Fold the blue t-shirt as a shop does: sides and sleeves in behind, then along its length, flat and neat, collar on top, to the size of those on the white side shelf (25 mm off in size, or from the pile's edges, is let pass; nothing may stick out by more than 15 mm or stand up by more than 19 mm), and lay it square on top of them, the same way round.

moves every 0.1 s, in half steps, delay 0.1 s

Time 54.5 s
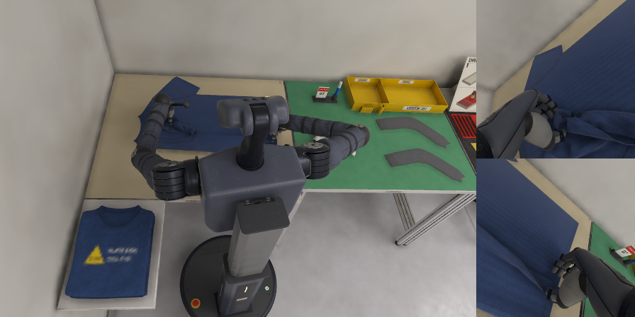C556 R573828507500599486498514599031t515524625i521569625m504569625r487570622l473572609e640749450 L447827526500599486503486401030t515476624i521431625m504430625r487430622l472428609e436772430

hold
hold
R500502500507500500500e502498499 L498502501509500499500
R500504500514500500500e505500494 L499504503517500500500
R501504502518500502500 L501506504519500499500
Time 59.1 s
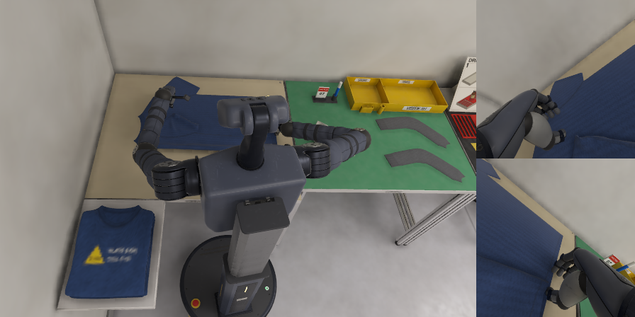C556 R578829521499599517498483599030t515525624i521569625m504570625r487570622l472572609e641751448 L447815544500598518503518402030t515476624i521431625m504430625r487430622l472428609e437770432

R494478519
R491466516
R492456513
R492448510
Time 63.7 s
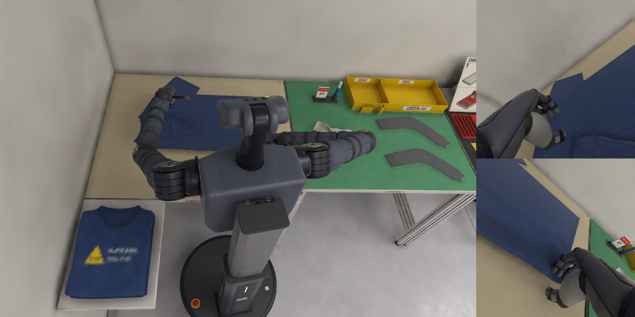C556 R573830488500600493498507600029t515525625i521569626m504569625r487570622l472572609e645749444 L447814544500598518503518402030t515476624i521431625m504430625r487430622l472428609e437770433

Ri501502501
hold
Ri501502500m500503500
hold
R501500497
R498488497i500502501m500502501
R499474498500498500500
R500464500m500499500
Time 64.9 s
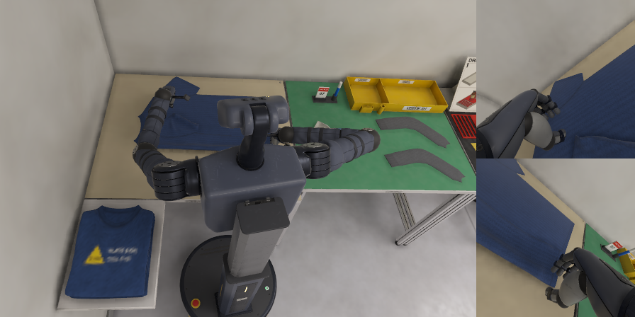C556 R572820489500600495497505600031t515525625i521569626m504570625r487570622l472572609e647745443 L447814544500598518503518402030t515476624i521431625m504430625r487430622l472428609e437770433

R501472533504500499500
R502478530504500499500
R500486522
R500494510
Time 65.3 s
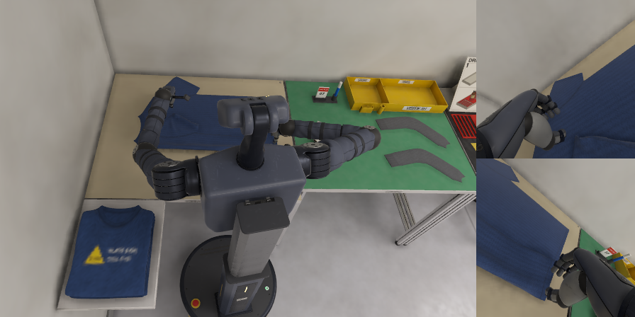C556 R573814496500600498497502600030t515525625i521569625m504570625r487570622l472572609e647743444 L447814544500598518503518402030t515476624i521431625m504430625r487430622l472428609e437770433

R499498503
hold
hold
B503500500
B509500500
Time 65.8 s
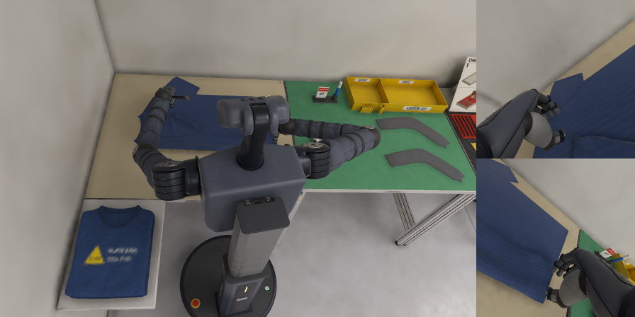C556 R573814497500600498497502600030t515525625i521569625m504570625r487570622l472572609e646743444 L447814544500598518503518402030t515476624i521431625m504430625r487430622l472428609e437770433

B513500500
B509500500
hold
B501500500
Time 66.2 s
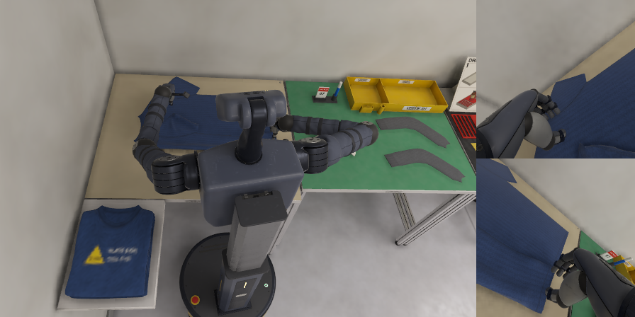C556 R572815502500600498497502600030t515525625i521569625m504570625r487570622l472572609e646743448 L446815549500599517503517401030t515476624i521431625m504430625r487430622l472428609e436770436

B502500500
B503500500
B504500500
B505500500
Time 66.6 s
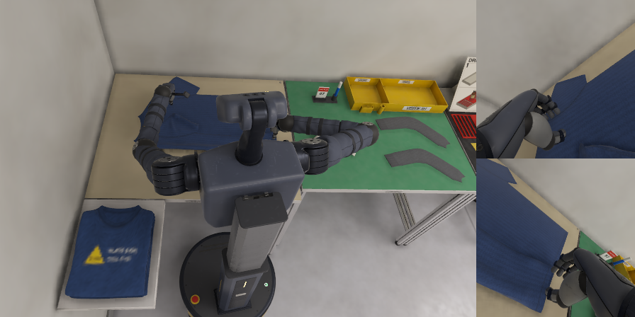C556 R572814502500600499497501600030t515525625i521569625m504570625r487570622l472572609e645743449 L446814549500598518503518402030t515476624i521431625m504430625r487430622l472428609e436770437

L500500500 B506500500
B506500500
B507500500
B508500500
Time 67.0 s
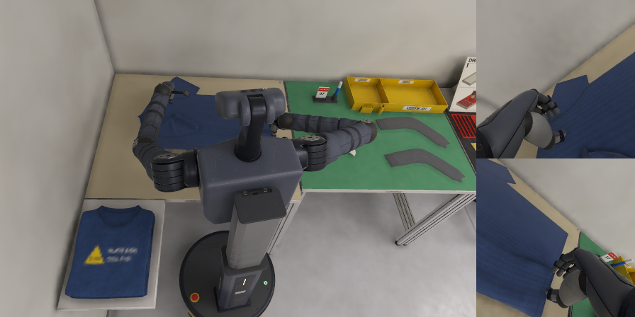C556 R571814504500600499497501600030t515525625i521569625m504570625r487570622l472572609e645743451 L446814552500598518503518402030t515476624i521431625m504430625r487430622l472428609e436770440

B508500500
B508500500
B509500500
B510500500
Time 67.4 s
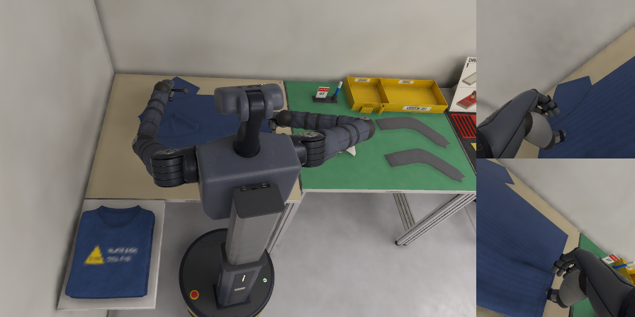C556 R570814508500600498497502600030t515525625i521569625m504570625r487570622l472572609e644743455 L445815555500598517503517402030t515476624i521431625m504430625r487430622l472428609e435770443

B510500500
B510500500
B511500500
B511500500
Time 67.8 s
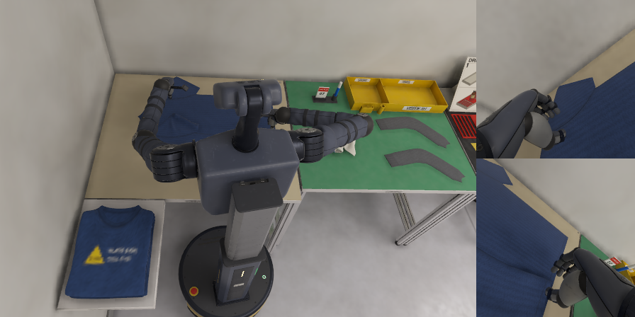C556 R569814513500600498497502600030t515525625i521569625m504570625r487570622l472572609e643743459 L444815560500598517503517402030t515476624i521431625m504430625r487430622l472428609e434770447

B511500500
B510500500
B510500500
B510500500
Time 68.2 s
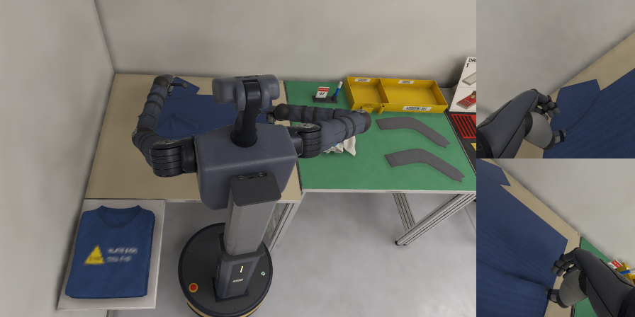C556 R568814517500600498497502600030t515525625i521569625m504570625r487570622l472572609e642743464 L443815564500598517503517402030t515476624i521431625m504430625r487430622l472428609e433770452

B510500500
B509500500
B509500500
B509500500
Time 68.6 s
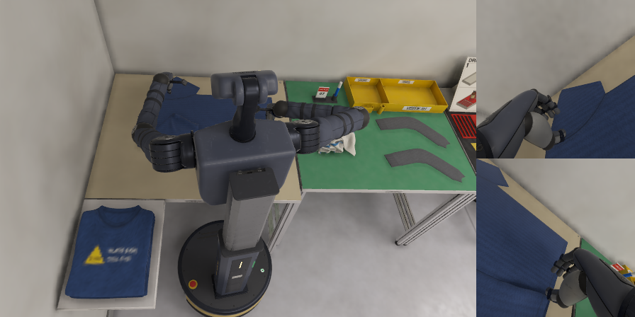C556 R568814521500600498497502600030t515525625i521569625m504570625r487570622l472572609e641743468 L442815569500598517503517402030t515476624i521431625m504430625r487430622l472428609e432770456

B508500500
B507500500
B506500500
B506500500
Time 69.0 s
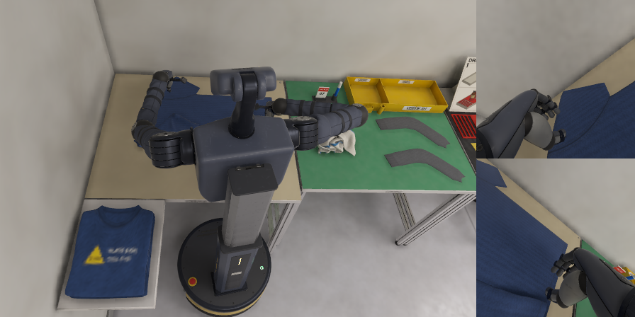C556 R567814525500600498497502600030t515525625i521569625m504570625r487570622l472572609e641743472 L442815572500598517503517402030t515476624i521431625m504430625r487430622l472428609e431770460

B505500500
B504500500
B503500500
hold
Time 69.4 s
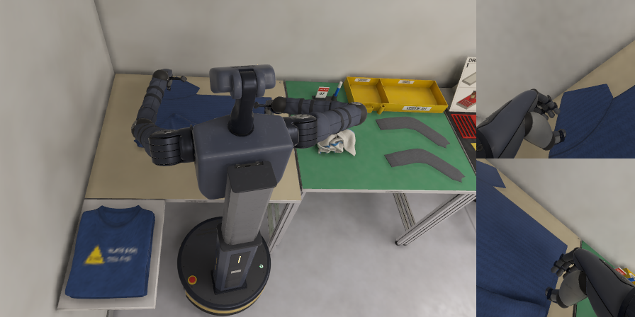C556 R566814527500600498497502600030t515525625i521569625m504570625r487570622l472572609e640743474 L441815574500598517503517402030t515476624i521431625m504430625r487430622l472428609e431770462

B501500500
hold
hold
hold
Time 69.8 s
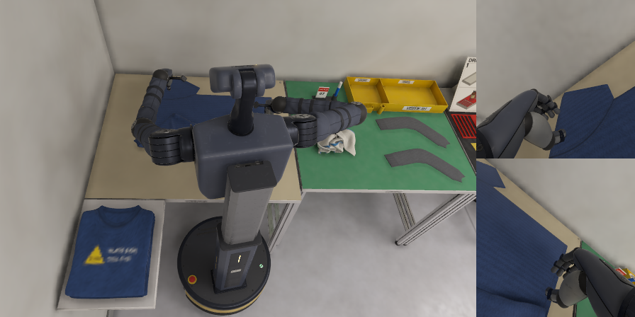C556 R566814527500600498497502600030t515525625i521569625m504570625r487570622l472572609e640743474 L441814574500598518503518402030t515476624i521431625m504430625r487430622l472428609e431770463

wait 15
R498500501 L496500498 B500500499
R496500501 L495500496 B500500497
R494500502500498500500 L493500497500498500500 B500500495
R494500502 L492500496 B500500492
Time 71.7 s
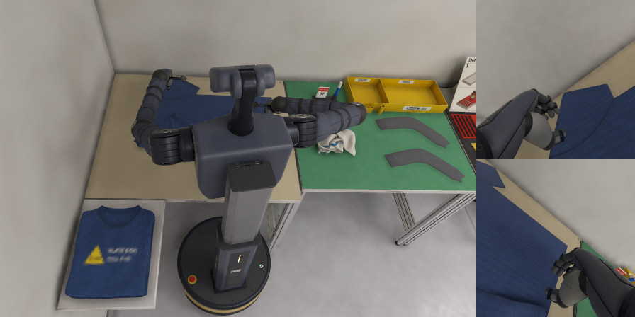C556 R566814527500600498498502600030t515525625i521569625m504570625r487570622l472572609e640743474 L441814574500598518502518402030t515476624i521431625m504430625r487430622l472428609e430770463

R492500503500498500500 L488500494500498500500 B500500490
R488498504500498500500 L484500491500498500500 B500500488
R483498504500496500500 L479500490500496500500 B500500486
R480500506500496500500 L474500487500496500500 B500500484
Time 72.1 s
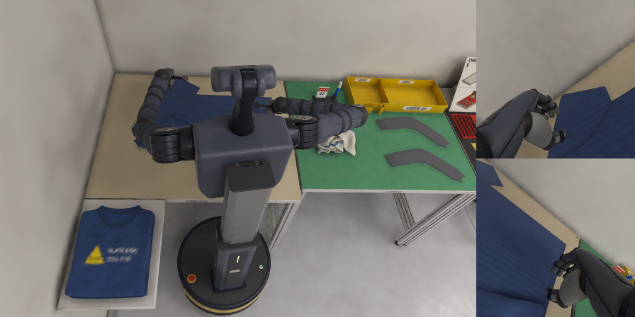C556 R568814526500600498499502600030t515525625i521569625m504570625r487570622l472572609e641744472 L444814576500598518501518402030t515476624i521431625m504430625r487430622l472428609e431771464

R478500508500496500500 L468500486500494500500 B500500482
R474500508500494500500 L464500483500494500500 B500500481
R471500510500492500500 L460500481500494500500 B500500480
R469500512500492500500 L456500479500492500500 B500500479
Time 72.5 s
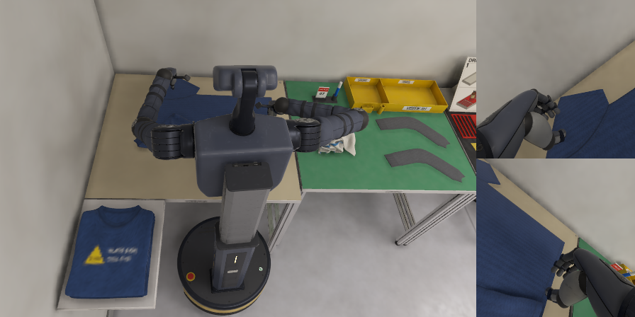C556 R570814526500600498500502600030t515525625i521569625m504570625r487570622l472572609e642746469 L446814577500598518500518402030t515476624i521431625m504430625r487430622l472428609e430772465

R467500513500492500500 L452500480500492500500 B500500478
R465498512500492500500 L451500478500492500500 B500500477
R463498513500492500500 L450500476500492500500 B500500477
R463500513500492500500 L447500476500492500500 B500500477
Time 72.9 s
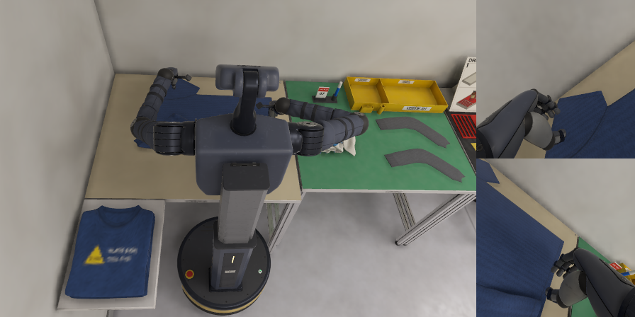C556 R571814525500600498501502600030t515525625i521569625m504570625r487570622l472572609e642749466 L448814577500598518499518402030t515476624i521431625m504430625r487430622l472428609e429773467

R460500513501492502500 L446500474500492500500 B500500477
R460500513501492502500e478504528 L447500476500492500500 B500500477
R461500515500490500500 L447500476500490500500 B500500478
R461500515500490500500 L447500476498490501500 B500500480
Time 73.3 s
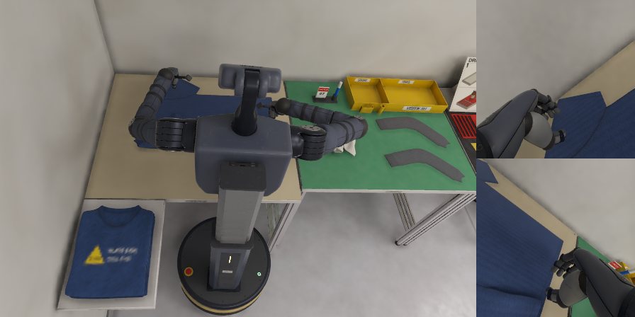C556 R571814525500600498502502600030t515525625i521569625m504570625r487570622l472572609e642751463 L448814578501598518498518402030t515476624i521431625m504430625r487430622l472428609e427774467

R463500513500492500500 L448500478498492501500 B500500481
R465498512502492499500 L451500478499492498500 B500500481
R466498511502492499500 L454498479499492498500 B500500483
R469500512500494500500 L458500481500494500500 B500500485
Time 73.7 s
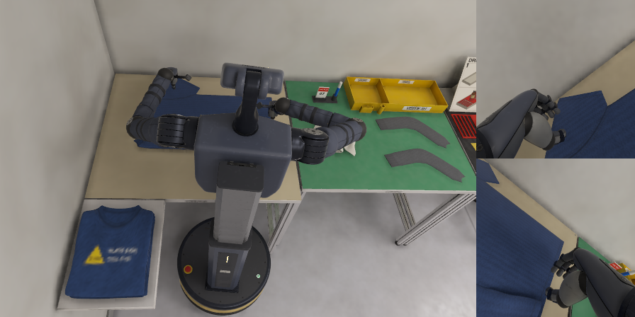C556 R571814526500600499501501600030t515525625i521569625m504570625r487570622l472572609e640753461 L447815577501598517499517402030t515476624i521431625m504430625r487430622l472428609e424774468

R471500510500494500500 L459500482500494500500e474492479 B500500487
R474500508500494500500 L464500483500494500500e475490481 B500500489
R477500506500494500500 L470500484500494500500 B500500491
R482500505500496500500 L474500487500496500500 B500500493
